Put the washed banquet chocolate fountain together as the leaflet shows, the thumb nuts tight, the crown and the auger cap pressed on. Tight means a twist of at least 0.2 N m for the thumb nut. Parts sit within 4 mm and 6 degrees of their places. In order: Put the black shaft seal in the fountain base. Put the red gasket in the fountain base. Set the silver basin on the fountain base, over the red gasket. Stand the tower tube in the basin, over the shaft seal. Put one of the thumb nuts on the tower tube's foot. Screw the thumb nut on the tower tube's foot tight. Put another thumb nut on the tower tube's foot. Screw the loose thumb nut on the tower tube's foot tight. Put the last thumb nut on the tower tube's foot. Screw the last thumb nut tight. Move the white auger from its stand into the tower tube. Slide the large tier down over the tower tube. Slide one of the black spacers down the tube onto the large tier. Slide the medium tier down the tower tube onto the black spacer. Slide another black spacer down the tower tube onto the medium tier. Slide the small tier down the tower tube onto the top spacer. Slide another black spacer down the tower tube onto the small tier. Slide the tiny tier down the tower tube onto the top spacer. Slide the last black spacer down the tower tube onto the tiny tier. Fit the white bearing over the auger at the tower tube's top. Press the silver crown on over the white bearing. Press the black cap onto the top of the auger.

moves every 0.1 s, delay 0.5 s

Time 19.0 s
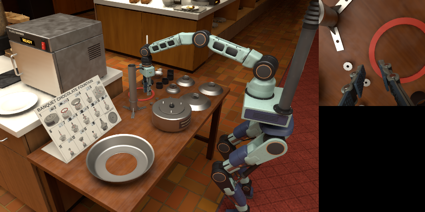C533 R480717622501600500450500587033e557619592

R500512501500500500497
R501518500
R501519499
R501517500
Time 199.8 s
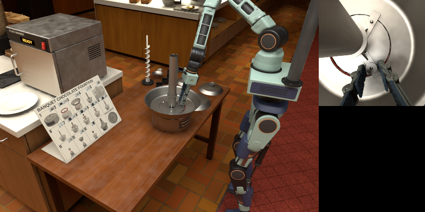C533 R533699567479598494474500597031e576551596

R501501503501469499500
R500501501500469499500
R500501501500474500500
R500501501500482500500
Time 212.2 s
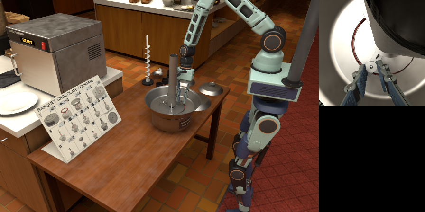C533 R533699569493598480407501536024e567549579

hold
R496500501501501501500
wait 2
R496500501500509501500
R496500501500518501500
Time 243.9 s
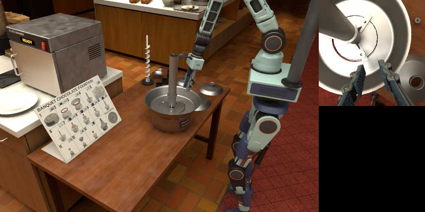C533 R538680579479598493472501596033e581532566

R474499525500483501500
R473499523501483501500
R473501520501483501500
R472503517500483501500
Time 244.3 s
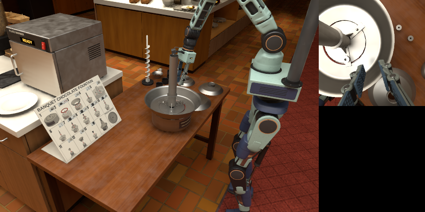C533 R528678593482598488447501585033e574538569

R473505516500483501500
R473505515500483501500e485527510
R473504515500483500500
R473505515500483500500
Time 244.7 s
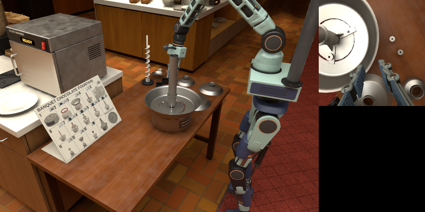C533 R517678604486598484427501568033e568547576

R474507514501484501500
R477509511501486501500
R482513507500489501500
R486519504500492501500
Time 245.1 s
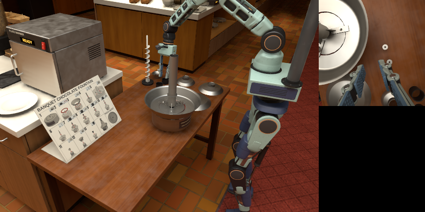C533 R505680611491598480412501547033e561559581

R490524500500495501500
R493526497500497501500
R497529495
R499531494
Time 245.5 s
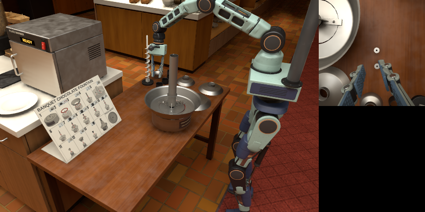C533 R495683617496598479403501525033e557574586

R499531493
R498531493
R498531493
R499530493
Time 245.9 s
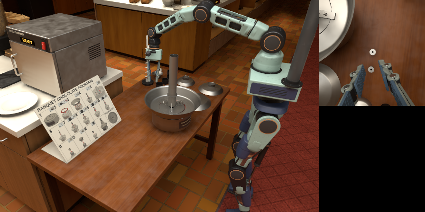C533 R491694617497598478402501518033e554584588

R499526494
R499522495
R499516496e497513496
R500512497
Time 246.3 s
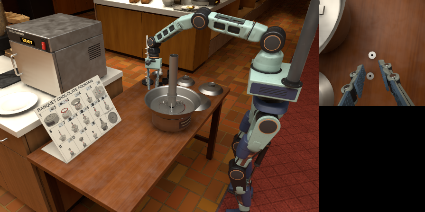C533 R490707614497598478402501518033e553594588

R499506499
R500503500
hold
hold
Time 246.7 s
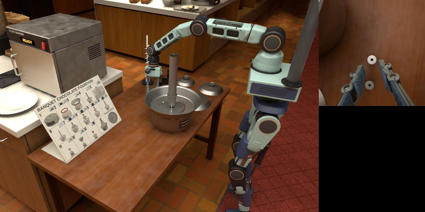C533 R490718612497598478402501518033e552601587

hold
R500503499
R499507498
R499511497
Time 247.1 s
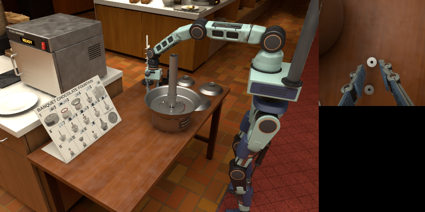C533 R490721611497598478402501518033e552603587

R499513496
R499512496
R499510497
R500507499
R500504500
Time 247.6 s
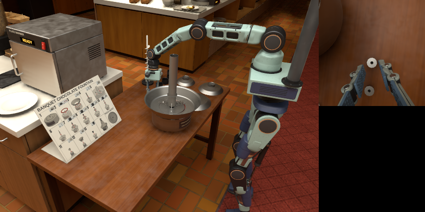C533 R489723610497598478402501518033e552605587

R499501500
hold
hold
hold
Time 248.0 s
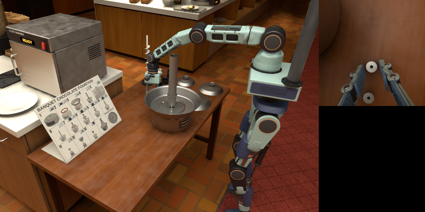C533 R489728609497598478402501518033e552609587

hold
R500500500501500500480
hold
hold
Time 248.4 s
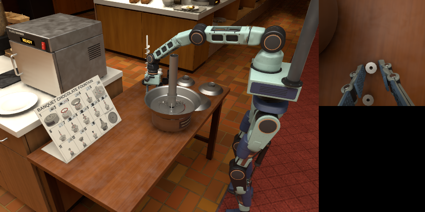C533 R489728609497598478402501518033e552610586

hold
hold
hold
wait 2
R500496500
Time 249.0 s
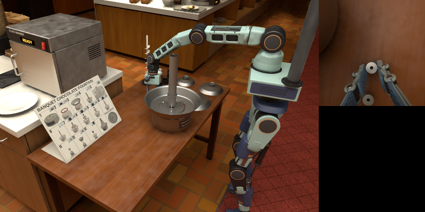C533 R489728609497598479402500518024e551609586

R500492500
R499486501
R499482501
R499477501499499500500
R498472501499498500500
R499468499500495500500
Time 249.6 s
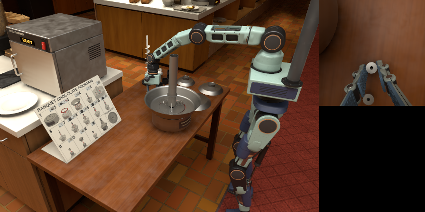C533 R489727609497598479402500518024e551607586

R499465497500492500500
R499462495500489499500
R499461493499487499500
R498459492499485499500e502478491
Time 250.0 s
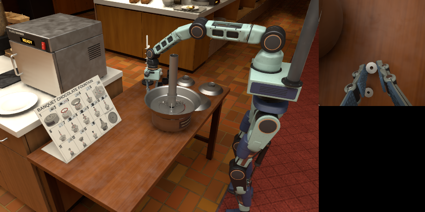C533 R488717609496598479401500517024e551599586

R499459492500484499500
R500463490500483500500
R501470488499483500500
R503477487499483499500
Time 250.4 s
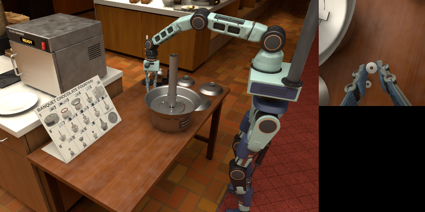C533 R488701608500598479400500501024e552587584

R504484486500483499500
R506492484500483500500
R507498482500483500500
R507500482500483500500
